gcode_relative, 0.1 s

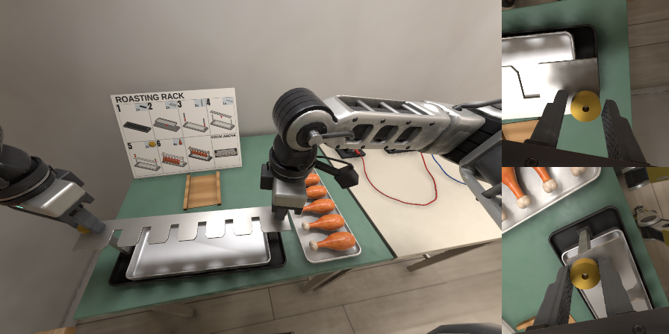R 303 -80 184, 0 0 -100, -98 18 0, 28. L 291 308 185, 0 0 -100, 29 96 0, 37. Base. Head -4 46. Camera 120 -6 501, 69 -5 -72, -7 -100 0

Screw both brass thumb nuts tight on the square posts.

T1 G91 G1 X0.0 Y0.0 Z0.0 A0.0 B0.0 C0.0 S19.4
T2 G91 G1 X0.0 Y0.0 Z0.0 A0.0 B0.0 C12.9 S36.9
